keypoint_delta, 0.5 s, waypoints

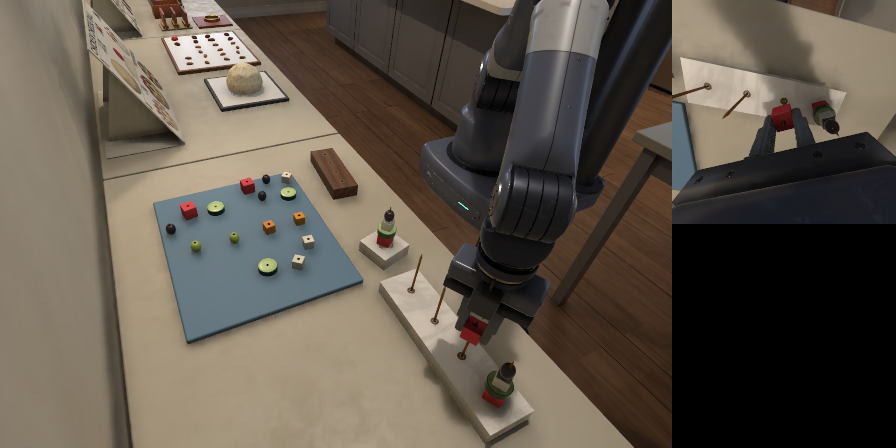R 217 485 338, 0 100 0, 81 0 -58, 26. Base. Camera 590, 3 66 75, 100 -5 0

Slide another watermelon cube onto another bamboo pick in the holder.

R499513500505500497497500502
